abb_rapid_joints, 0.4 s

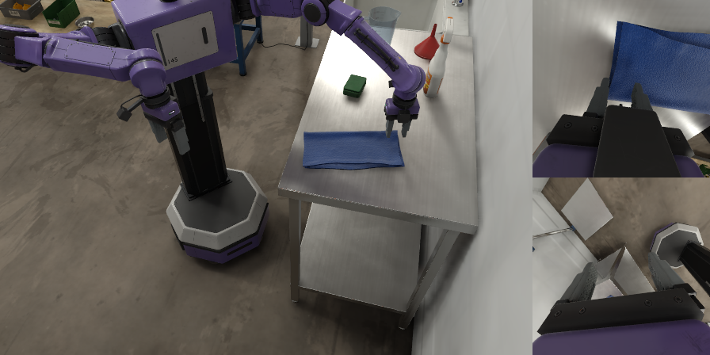R joints 140 46 54 110 -39 -92 -31, 491 -193 1182, 18 0 -98, -92 -35 -16, 86. L joints 109 23 -8 47 21 -70 -36, 614 490 969, 3 -1 -100, -51 -86 0, 40. Torso joints 838. Camera 1306 -314 1951, -58 27 -77, 48 88 -5
T_ROB_R: MoveAbsJ [140.3,45.7,53.7,109.5,-38.5,-91.8,-30.8], vmax, fine, tool0;
T_ROB_R: g_MoveTo 85.7;
T_ROB_L: MoveAbsJ [109.5,23.4,-7.9,46.9,20.9,-70.2,-36.5], vmax, fine, tool0;
T_ROB_L: g_MoveTo 39.9;
Set_torso [838.1];

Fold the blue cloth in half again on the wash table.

T_ROB_L: MoveAbsJ [100.7,21.6,-5.8,39.6,21.8,-71.2,-34.2], vmax, fine, tool0;
